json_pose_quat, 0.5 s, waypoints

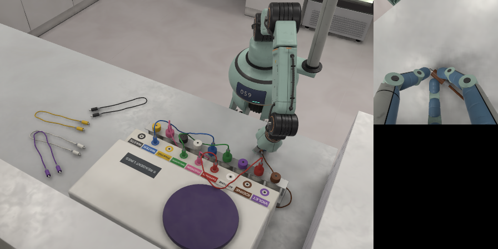R 435 185 22, -34 -28 -90, 69 57 -44, 13, tips 0 -19 147, 12 4 148, -11 3 148. Base. Camera 1360 392 1027, -62 -35 -70, -50 86 1
{"arm": {"position": [0.435, 0.185, 0.022], "rotation": [0.095, -0.416, -0.882, 0.203], "gripper": 0.013, "thumb": [0.000, -0.019, 0.147], "index": [0.012, 0.004, 0.148], "middle": [-0.011, 0.003, 0.148]}, "base": [0.000, 0.000, 0.000]}

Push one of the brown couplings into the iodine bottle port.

{"arm": {"position": [0.417, 0.169, 0.021], "rotation": [0.096, -0.416, -0.881, 0.204], "gripper": 0.000, "index": [0.003, 0.003, 0.145], "middle": [-0.003, 0.002, 0.145]}}
